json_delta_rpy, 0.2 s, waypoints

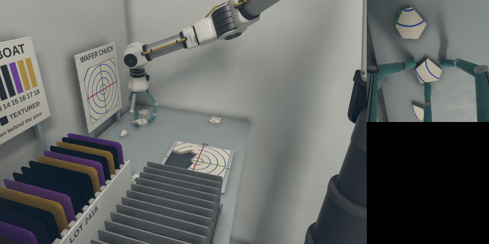R 402 -713 813, 0 0 -100, -48 87 0, 59, tips 0 -36 199, 31 18 199, -31 18 199. Base. Camera 458 304 1337, -21 -86 -47, -97 23 1

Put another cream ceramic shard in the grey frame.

{"arm": {"position": {"x": 0.0, "y": 0.1, "z": 0.0}, "grip": 0.29, "thumb": {"thumb_x": 0.0, "thumb_y": 4.2, "thumb_z": 0.0}, "index": {"index_x": -4.0, "index_y": -2.0, "index_z": 0.0}, "middle": {"middle_x": 4.1, "middle_y": -2.1, "middle_z": 0.0}}, "base": {"forward": -0.1, "left": -0.1, "turn_left": 0.0}}
